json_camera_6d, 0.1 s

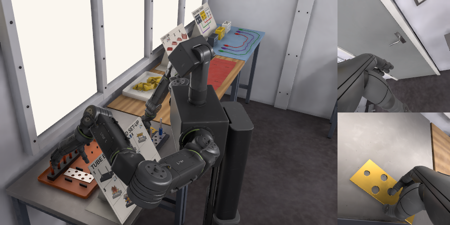R -127 116 2071, 16 93 32, -64 -15 75, 11, tips 13 21 104, 13 54 105, 6 36 62, -9 34 56, -18 33 50. L -319 161 1173, -4 85 53, 99 -3 12, 81, tips 13 10 103, 18 -89 104, 3 -90 105, -11 -90 102, -24 -88 86. Base. Camera 2071, 4 -85 -53
{"right": {"position": [-0.127, 0.116, 2.071], "rotation": [-0.749, 0.322, -0.579, -0.644, -0.149, 0.751], "gripper": 0.011, "thumb": [0.013, 0.021, 0.104], "index": [0.013, 0.054, 0.105], "middle": [0.006, 0.036, 0.062], "ring": [-0.009, 0.034, 0.056], "little": [-0.018, 0.033, 0.050]}, "left": {"position": [-0.319, 0.161, 1.173], "rotation": [-0.123, -0.533, 0.837, 0.992, -0.033, 0.125], "gripper": 0.081, "thumb": [0.013, 0.010, 0.103], "index": [0.018, -0.089, 0.104], "middle": [0.003, -0.090, 0.105], "ring": [-0.011, -0.090, 0.102], "little": [-0.024, -0.088, 0.086]}, "base": [0.000, 0.000, 0.000]}

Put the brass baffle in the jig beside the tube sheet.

{"right": {"position": [-0.117, 0.107, 2.088], "rotation": [-0.743, 0.326, -0.584, -0.650, -0.145, 0.746], "gripper": 0.014, "thumb": [0.013, 0.021, 0.104], "index": [0.011, 0.059, 0.106], "middle": [0.006, 0.037, 0.062], "ring": [-0.009, 0.034, 0.056], "little": [-0.018, 0.033, 0.050]}, "left": {"position": [-0.319, 0.161, 1.174], "rotation": [-0.123, -0.532, 0.838, 0.992, -0.034, 0.125], "gripper": 0.081, "thumb": [0.013, 0.010, 0.103], "index": [0.018, -0.089, 0.104], "middle": [0.003, -0.090, 0.105], "ring": [-0.011, -0.090, 0.102], "little": [-0.024, -0.088, 0.086]}, "base": [0.000, 0.000, 0.000]}
